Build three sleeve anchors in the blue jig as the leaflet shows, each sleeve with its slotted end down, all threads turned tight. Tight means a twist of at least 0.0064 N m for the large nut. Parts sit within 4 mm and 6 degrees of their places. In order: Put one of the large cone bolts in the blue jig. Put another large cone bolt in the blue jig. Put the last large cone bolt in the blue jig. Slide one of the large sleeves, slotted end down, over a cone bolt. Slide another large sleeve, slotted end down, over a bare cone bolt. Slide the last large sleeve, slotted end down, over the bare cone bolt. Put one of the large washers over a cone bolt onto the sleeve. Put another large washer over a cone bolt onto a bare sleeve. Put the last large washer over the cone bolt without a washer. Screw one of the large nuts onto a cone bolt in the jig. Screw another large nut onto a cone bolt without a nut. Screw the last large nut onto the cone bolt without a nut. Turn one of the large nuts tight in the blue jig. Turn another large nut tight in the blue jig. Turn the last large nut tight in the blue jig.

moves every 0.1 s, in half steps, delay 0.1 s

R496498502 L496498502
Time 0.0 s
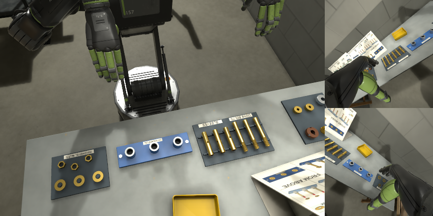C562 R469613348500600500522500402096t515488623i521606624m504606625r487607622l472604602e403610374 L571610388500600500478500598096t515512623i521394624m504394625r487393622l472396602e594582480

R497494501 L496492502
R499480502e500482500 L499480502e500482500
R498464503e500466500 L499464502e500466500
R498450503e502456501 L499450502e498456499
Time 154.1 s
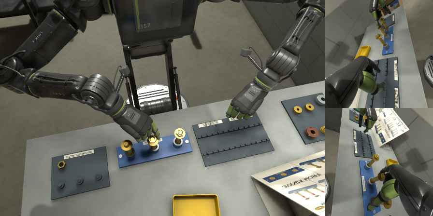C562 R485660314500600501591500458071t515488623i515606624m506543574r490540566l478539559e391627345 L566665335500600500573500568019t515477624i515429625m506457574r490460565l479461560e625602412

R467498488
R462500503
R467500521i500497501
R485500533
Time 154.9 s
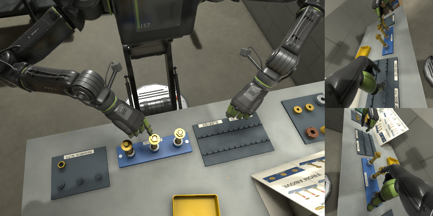C562 R480660319500600500591500458071t515488623i515605624m506543574r490540566l478539559e386626350 L566665335500600500573500568019t515477624i515429625m506457574r490460565l479461560e625602412

R528500487
R515500474
R502498468
R485498473
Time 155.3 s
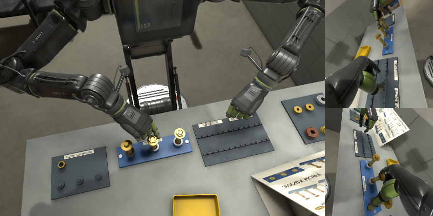C562 R485661315500600501591500458072t515488623i515606623m506543574r490540566l478539559e391627346 L566665335500600500573500568019t515477624i515429625m506457574r490460565l479461560e625602412

R473498482
R465500498
R467500514i500498501
R478500529
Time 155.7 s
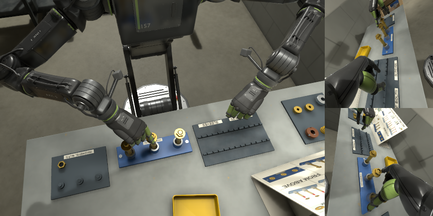C562 R480661312500600500591500458072t515488623i515607623m506543574r490540566l478539559e389626348 L566665335500600500573500568019t515477624i515429625m506457574r490460565l479461560e625602412

R494498534
R510498531
R525500524
R532502509i500501500
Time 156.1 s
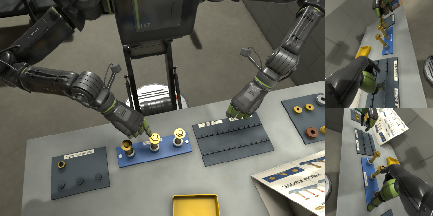C562 R479661318500600500591500458071t515488623i515605624m506543574r490540566l478539559e386626350 L566665335500600500573500568019t515477624i515429625m506457574r490460565l479461560e625602412

R531500494
R522498478e522500478
R510498471
R493498471
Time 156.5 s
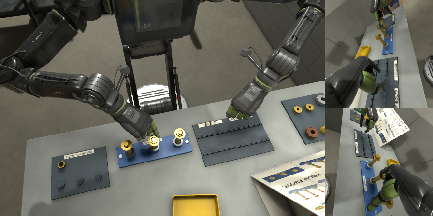C562 R485661315500600500591500458071t515488623i515604624m506543574r490540566l478539559e391627346 L566665335500600500573500568019t515477624i515429625m506457574r490460565l479461560e625602412

R481500478
R480500487i499502499
hold
Ri499500500
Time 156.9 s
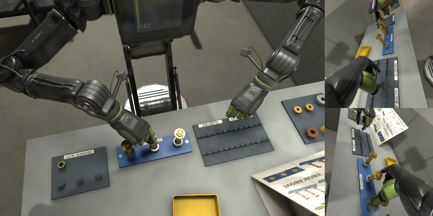C562 R483661311500600500591500458072t515488623i515606623m506543574r490540566l478539559e391627346 L566665335500600500573500568019t515477624i515429625m506457574r490460565l479461560e625602412

hold
hold
R483498508
R469498513
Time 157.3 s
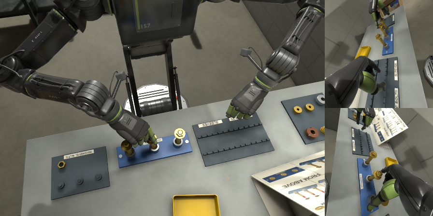C562 R482662311500600500591500458072t515488623i514607623m506543574r490540566l478539559e390627346 L566665335500600500573500568019t515477624i515429625m506457574r490460565l479461560e625602412

R473498523i501498501
R486496532i501497501
R507496533i501498501
R523498530
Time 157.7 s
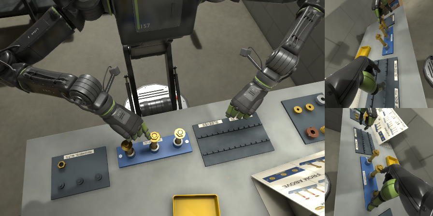C562 R478661316500600500591500458071t515488623i514604624m506543574r490540566l478539559e385625350 L566665335500600500573500568019t515477624i515429625m506457574r490460565l479461560e625602412

R533498512i501501500
R533498493
R523498477
R508498470
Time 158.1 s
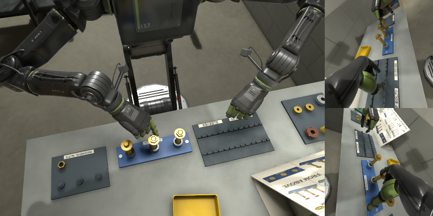C562 R484661317500600500591500458071t515488623i516605624m506543574r490540566l478539559e390627347 L566665335500600500573500568019t515477624i515429625m506457574r490460565l479461560e625602412

R488498471i499501499
R474496478
R465498491
R464498507
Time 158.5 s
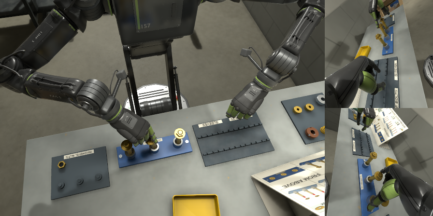C562 R482661311500600500591500458071t515488623i515606624m506543574r490540566l478539559e390627346 L566665335500600500573500568019t515477624i515429625m506457574r490460565l479461560e625602412

R475500527
R488498535
R508498534i501504499
R523496527
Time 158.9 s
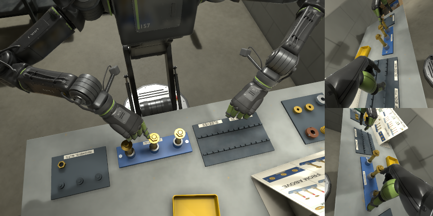C562 R478661317500600500591500458069t515488623i515602625m506543574r490540566l478539559e385626351 L566665335500600500573500568019t515477624i515429625m506457574r490460565l479461560e625602412

R531498511
R532498492
R522500478
R507500471
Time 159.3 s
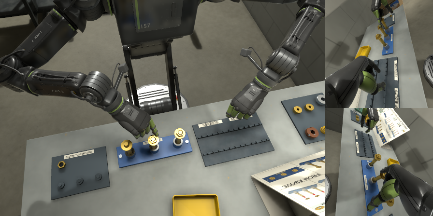C562 R484661317500600500591500458071t515488623i516606624m506543574r490540566l478539559e390627347 L566665335500600500573500568019t515477624i515429625m506457574r490460565l479461560e625602412

R488500471
R474498478
R467498492
R462498506i497497501
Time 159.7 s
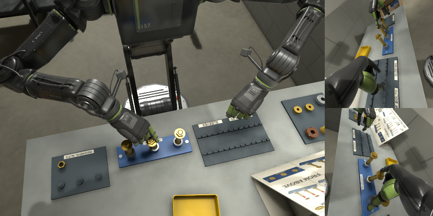C562 R482661312500600501591500459074t515488623i519610622m506543574r490540566l478539559e390627346 L566665336500600500573500568019t515477624i515429625m506457574r490460565l479461560e625602412

R468498519i496493502
R478498529i496488504
R496500531i495484506
R514504526i495483506e509500489
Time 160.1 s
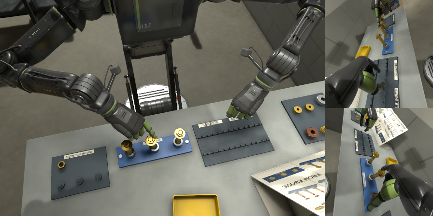C562 R479660316501600499591499459075t515488623i517613621m506543574r490540566l478539559e386626350 L566665335500600500573500568019t515477624i515429625m506457574r490460565l479461560e625602412

R528506512i496486504
R531506494i498488503
R522508478i500491503
R506510470i502494502
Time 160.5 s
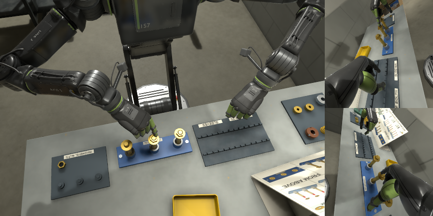C562 R485659317502600499591498458069t515488623i512602624m506543574r490540566l478539559e389627347 L566665335500600500573500568019t515477624i515429625m506457574r490460565l479461560e625603412

R485510473
R470510480i502497501
R461510493i501497501
R460512509i500497501
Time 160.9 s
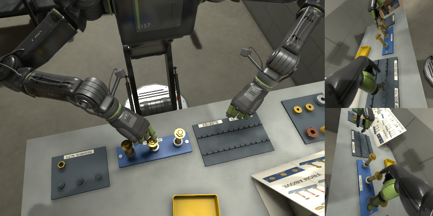C562 R482659311502600499591498458070t515488623i515604624m506543574r490540566l478539559e390626346 L566665336500600500573500568019t515477624i515429625m506457574r490460565l479461560e625603412

R472510527i500495501
R483508539
R487504544
R487496544i502490503
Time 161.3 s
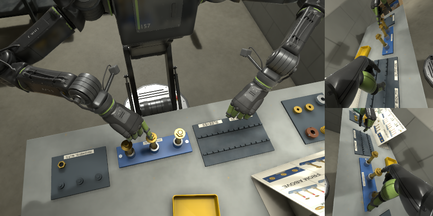C562 R478660316502600499591498458073t515488623i513609622m506543574r490540566l478539559e385625351 L566665335500600500573500568019t515477624i515429625m506457574r490460565l479461560e625603412

R491474532i503490503
R496452514i501498501
R499462504i500505499
R501486503i499506499
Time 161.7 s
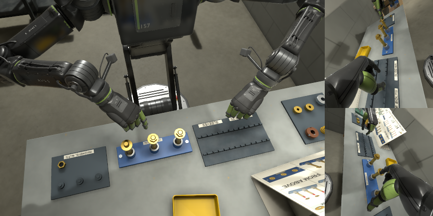C562 R476653321500600500591500458069t515488623i516600625m506543574r490540566l478539559e383623352 L566665335500600500573500568019t515477624i515429625m506457574r490460565l479461560e625603412

hold
hold
hold
hold
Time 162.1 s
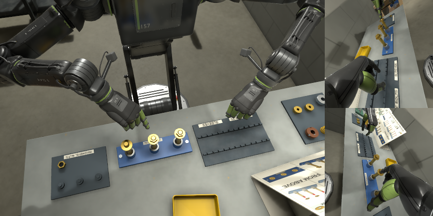C562 R476653321500600500591500458071t515488623i515605624m506543574r490540566l478539559e383622351 L566665335500600500573500568019t515477624i515429625m506457574r490460565l479461560e625603412

hold
hold
R462496482500498500500t500506502i500497501
R423496460500494500500t500515502i500489502
